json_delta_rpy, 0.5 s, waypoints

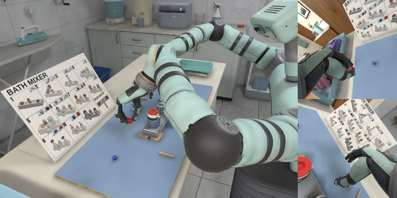R 621 31 137, -1 0 -100, 95 31 -1, 58, tips 13 4 105, 20 74 105, 5 74 105. L 541 287 211, 0 0 -100, -79 -61 0, 9, tips 13 -28 104, 20 -50 105, 6 -50 105. Base. Camera 264 759 587, 36 -79 -50, -92 -40 -3

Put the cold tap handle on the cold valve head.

{"right": {"position": {"x": 55.7, "y": -60.3, "z": -25.7}, "rotation": {"roll": -0.4, "pitch": -0.5, "yaw": -12.3}, "grip": 0.77, "thumb": {"thumb_x": 0.0, "thumb_y": -1.6, "thumb_z": 0.0}, "index": {"index_x": 0.5, "index_y": 1.6, "index_z": 0.0}, "middle": {"middle_x": 0.0, "middle_y": 1.6, "middle_z": 0.0}}, "left": {"position": {"x": 4.6, "y": -46.8, "z": -8.7}, "rotation": {"roll": 0.0, "pitch": 0.1, "yaw": 1.5}, "grip": 0.00, "thumb": {"thumb_x": 0.4, "thumb_y": -5.8, "thumb_z": -1.7}, "index": {"index_x": -0.5, "index_y": 2.1, "index_z": -0.7}, "middle": {"middle_x": -0.4, "middle_y": 3.1, "middle_z": -1.1}}}
